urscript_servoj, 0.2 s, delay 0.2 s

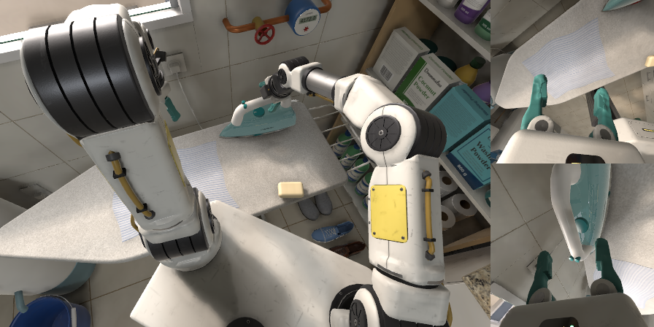R joints -17 60 33 67 -29 33 -91, 543 202 1066, 28 40 -88, -58 -66 -48, 66. L joints 39 5 -5 122 1 53 -43, 303 405 1161, 0 0 -100, 0 -100 0, 72. Torso joints 799. Camera 1 29 1682, 43 20 -88, 42 -91 0
servoj([-0.2891, 1.0429, 0.5739, 1.1758, -0.5022, 0.5699, -1.5804]) # right
rq_move(21) # right
servoj([0.6720, 0.0897, -0.0798, 2.1218, 0.0091, 0.9309, -0.7568]) # left
rq_move(0) # left
set_torso([0.799])

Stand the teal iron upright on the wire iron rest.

servoj([-0.3736, 1.2435, 0.5524, 0.9344, -0.5163, 0.5952, -1.6091]) # right
servoj([0.6720, 0.0886, -0.0798, 2.1226, 0.0090, 0.9309, -0.7569]) # left
